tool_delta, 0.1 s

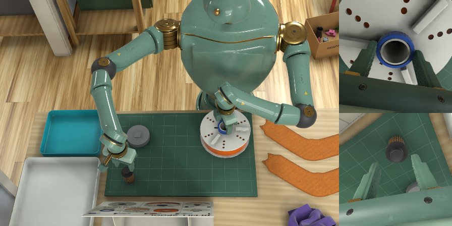R -292 1436 714, 0 100 0, -93 0 36, 50. L 95 1475 895, 0 100 0, 33 0 -94, 58. Base. Camera 1571, -7 83 55, 100 9 0

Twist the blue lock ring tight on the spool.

R500500500 L500499500500500501490 B500500500
